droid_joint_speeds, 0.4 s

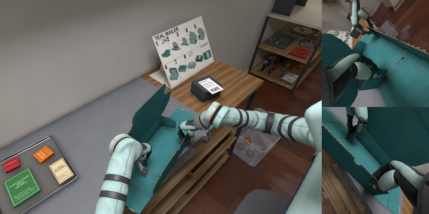R joints 44 35 -35 120 68 -115 83, 475 -105 905, -2 -1 -100, 97 25 -2, 3, tips 13 33 103, 17 50 104, 3 47 104. L joints 57 40 -41 96 94 -86 -2, 524 84 896, 12 11 -99, -23 97 8, 0, tips 14 -40 104, 17 -54 104, 3 -47 108. Torso joints 234. Base. Camera 170 332 1575, 52 -51 -68, -70 -72 0

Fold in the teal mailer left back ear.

[0.00, 0.00, 0.00, 0.01, 0.00, 0.00, 0.01, 1.00, 0.000, 0.000, 0.000, 0.000, 0.000, 0.000, 0.000, 0.000, 0.000, -0.19, 0.14, 0.06, 0.31, 0.05, 0.09, 0.14, 1.00, 0.004, 0.058, 0.028, 0.000, -0.002, 0.000, -0.005, -0.069, 0.043, 0.000, 0.000, 0.000, 0.000]
